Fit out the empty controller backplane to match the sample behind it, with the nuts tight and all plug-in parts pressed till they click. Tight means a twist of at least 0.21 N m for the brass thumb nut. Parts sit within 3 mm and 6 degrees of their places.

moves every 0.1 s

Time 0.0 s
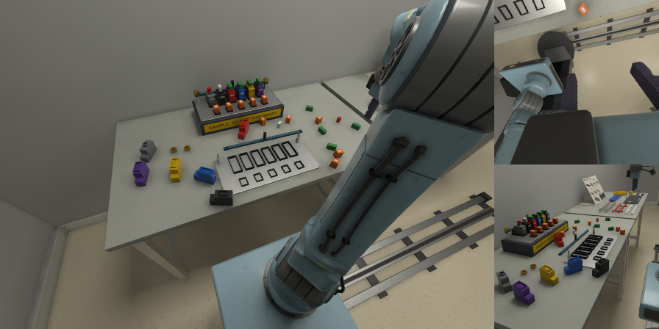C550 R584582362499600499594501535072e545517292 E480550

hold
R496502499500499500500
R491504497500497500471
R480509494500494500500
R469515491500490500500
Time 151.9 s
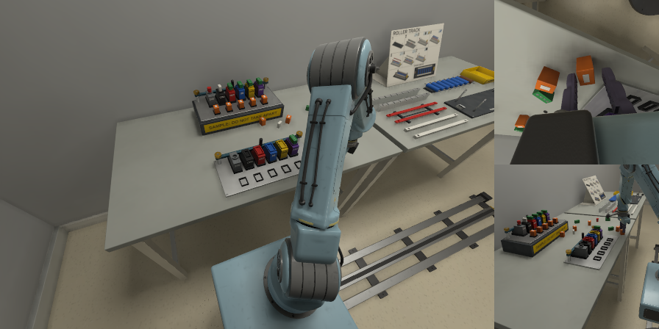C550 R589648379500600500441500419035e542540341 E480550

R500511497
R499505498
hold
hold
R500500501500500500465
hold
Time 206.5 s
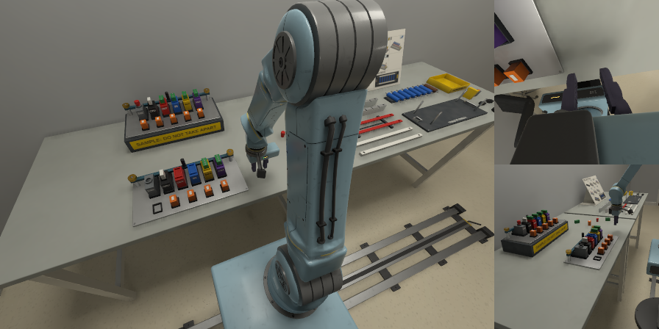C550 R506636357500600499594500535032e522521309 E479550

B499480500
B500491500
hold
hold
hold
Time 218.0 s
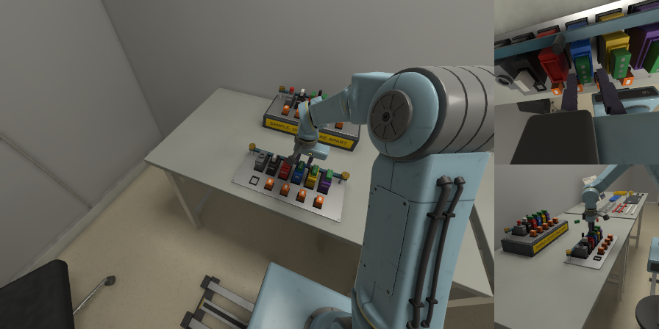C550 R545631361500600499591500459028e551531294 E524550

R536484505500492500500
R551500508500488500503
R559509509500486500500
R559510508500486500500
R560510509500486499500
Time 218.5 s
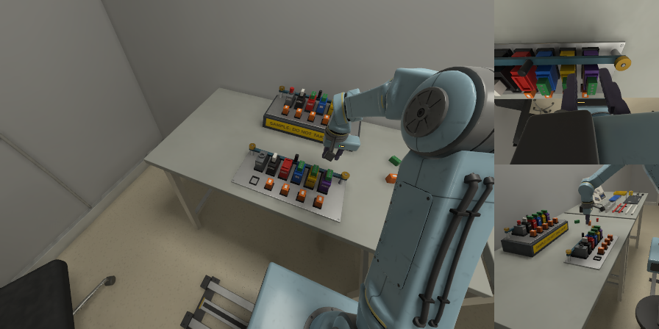C550 R568627364500600500598500478031e564533296 E524550

R560510509500487499500
R560510508500487500500
R561510508500486500500
R560510509500486499500
R559510509501486499500
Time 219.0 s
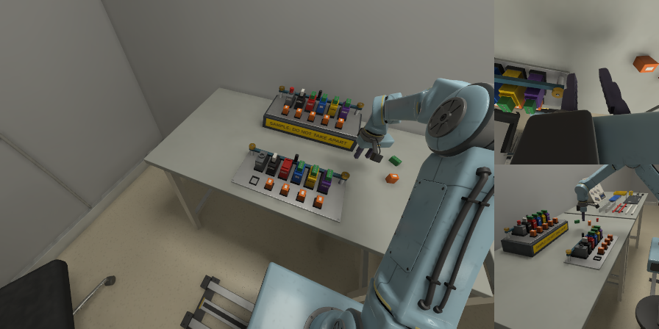C550 R604633370500600499600500506031e582542302 E524550

R559510509501486500500
R560510509500486500500
R560510509500486499500
R557510508500487499500
R551510507500489500500
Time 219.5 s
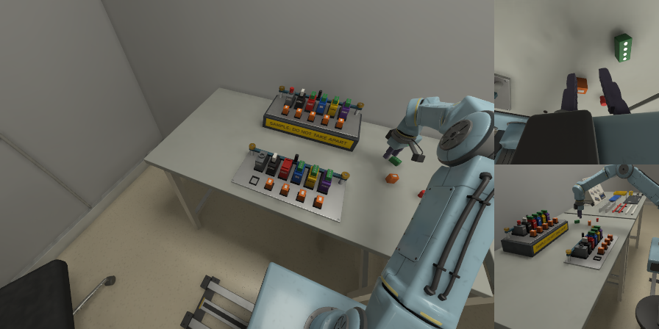C550 R636638374500600500595500532031e601557307 E524550

R544511507500490500500
R529511504500493500500
R515509502501496500500
R506505501
R501502501
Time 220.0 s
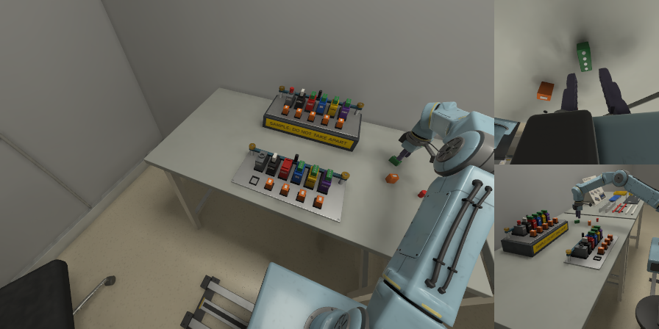C550 R650643376500600500591500542031e609569309 E524550

hold
hold
hold
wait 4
R500503502
R500507504499501500500
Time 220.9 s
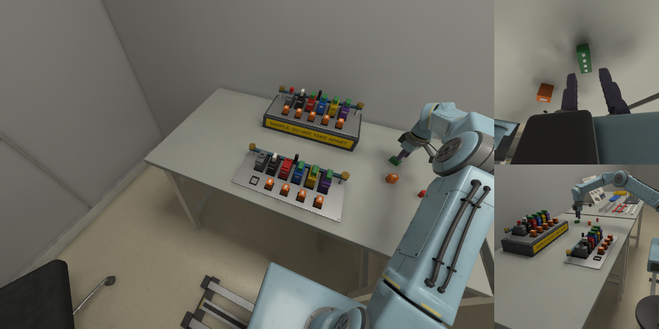C550 R650643377500600501591500542031e609569309 E524550

R499513506499502500500
R499516507
R500514505
R502509502
R502504501
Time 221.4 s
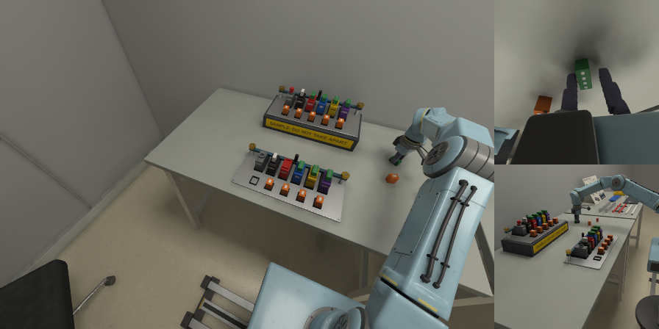C550 R650650379500600500591500541031e610575312 E524550

hold
R500500500
R500500500500500500469
R500500500
hold
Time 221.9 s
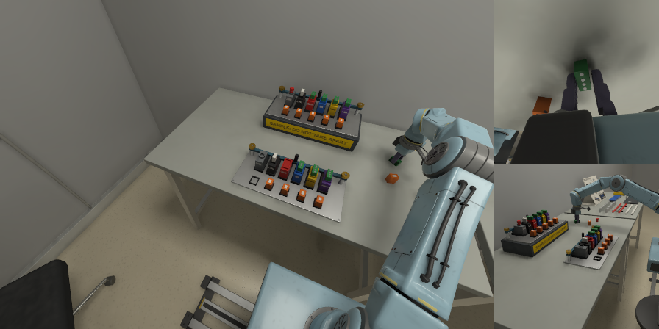C550 R650650379500600500591500541021e610575313 E524550

hold
hold
hold
hold
hold
R498494500
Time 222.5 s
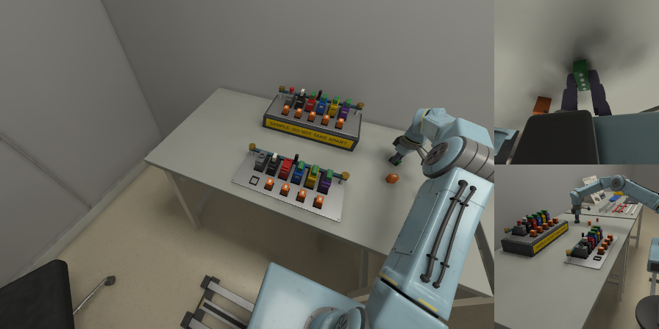C550 R650650379500600500591500541017e610575313 E524550

R494488499500501500500
R481483498500504499500
R466483496500507500500
R453484495500510500500
R445486494500512500500
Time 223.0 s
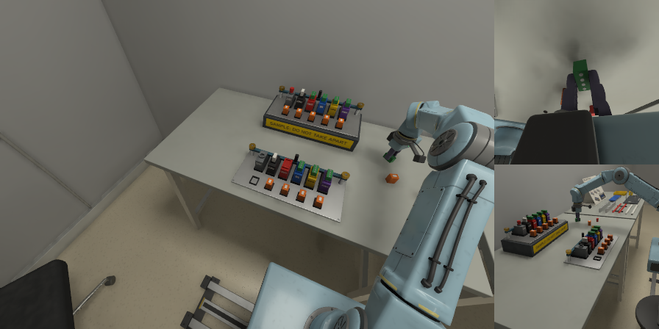C550 R637643378501600500595500531017e602562310 E524550

R440487493500512500500
R441487493500512500500
R442487493500512501500
R441487493500512501500
R441487493500512500500
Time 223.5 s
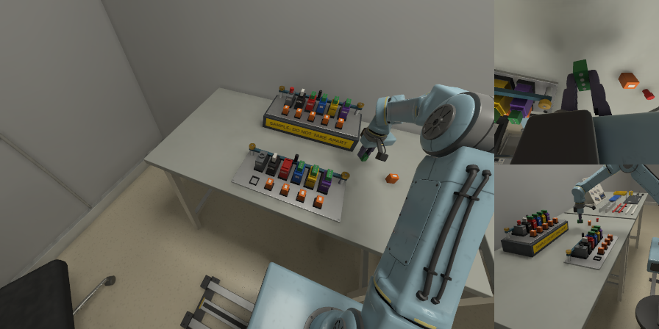C550 R608636374500600500599500511017e583545305 E524550

R441487494500512500500
R442487494500512500500
R443487493500512501500
R441487493500512501500
R441487493500512500500
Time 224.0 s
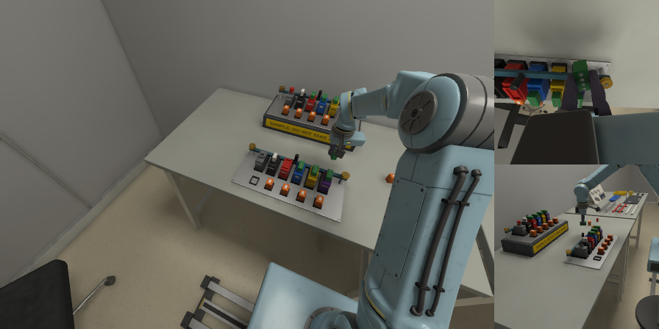C550 R573629370500600500599500486017e565536300 E524550

R440488493499512500500
R442488493499511501500
R442488494500512501500
R445490494500511500500
R457503495500509500500
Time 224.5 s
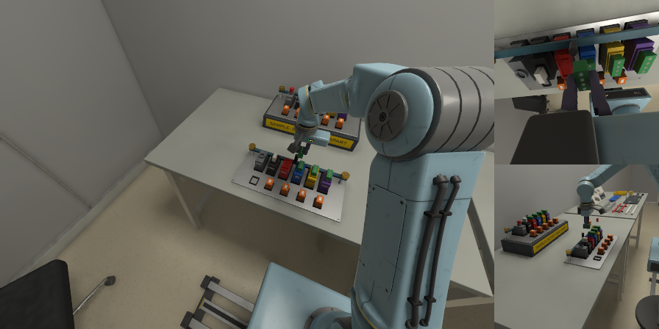C550 R542622367501600500593499464017e549532296 E524550

R471517497500506500500
R486521499
R496516500
R500509499
hold
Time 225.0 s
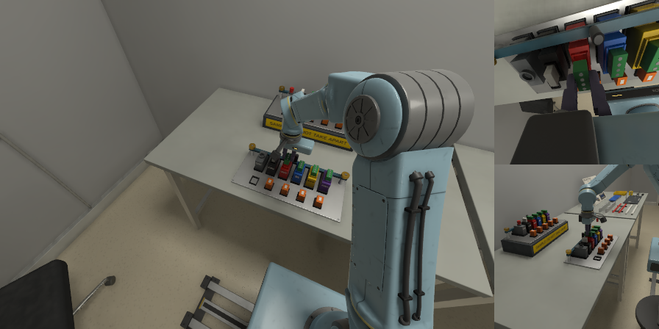C550 R534630366501600500591499459017e545534298 E524550

R500500500
hold
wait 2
R501502500500501501500
R501505500499501502500
R501508500
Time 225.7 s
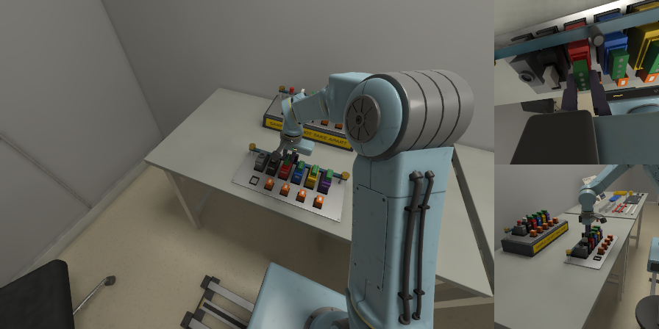C550 R534631366499600499591500458017e546535299 E524550

R500510501
R500511500
R500512501
R500511501
hold
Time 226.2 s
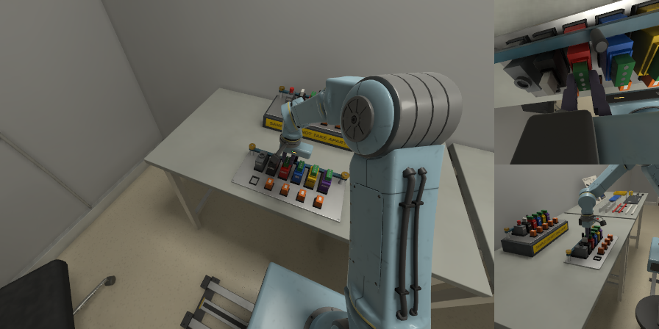C550 R534635366499600499591500458017e545536301 E524550

hold
R500502501
R500499501
R500498500
R500498500
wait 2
R500500500
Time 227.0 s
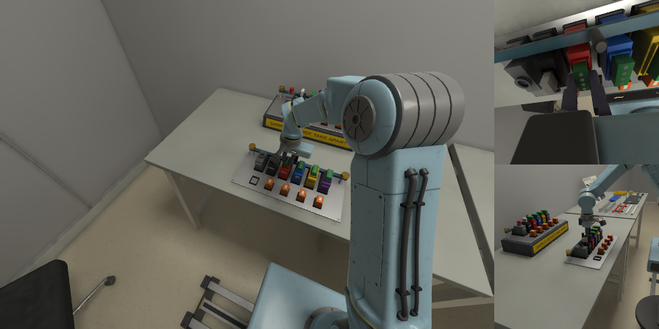C550 R534634366499600499591500458017e546536300 E524550

R500501500501500500511
hold
hold
R500501500
hold
hold
